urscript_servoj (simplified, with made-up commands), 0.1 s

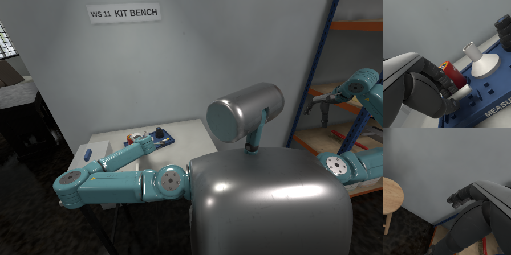R joints 135 88 -61 125 -81 104 -143, 415 -386 223, 0 0 -100, 100 0 0, 96, tips 15 -12 123, 21 106 124, 4 106 125. L joints 142 92 -127 138 21 -80 88, 533 451 46, 38 25 -89, -74 -50 -45, 8, tips 15 -32 125, 24 -55 126, 7 -56 125. Torso joints 102. Base. Camera -212 187 616, 85 -3 -53, -6 -100 -4
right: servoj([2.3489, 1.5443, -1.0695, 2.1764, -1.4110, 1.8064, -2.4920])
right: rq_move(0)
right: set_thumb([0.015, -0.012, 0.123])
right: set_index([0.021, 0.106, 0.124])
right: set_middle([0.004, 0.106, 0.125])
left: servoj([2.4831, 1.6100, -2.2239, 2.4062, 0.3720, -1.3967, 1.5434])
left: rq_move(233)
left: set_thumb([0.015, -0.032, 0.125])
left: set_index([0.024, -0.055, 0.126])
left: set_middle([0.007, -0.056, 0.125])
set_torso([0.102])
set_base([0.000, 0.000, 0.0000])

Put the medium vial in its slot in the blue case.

left: servoj([2.4823, 1.6221, -2.2228, 2.4056, 0.3716, -1.3778, 1.5378])
left: rq_move(255)
left: set_thumb([0.016, -0.042, 0.122])
left: set_index([0.023, -0.050, 0.124])
left: set_middle([0.006, -0.054, 0.124])
set_base([0.000, 0.000, 0.0001])
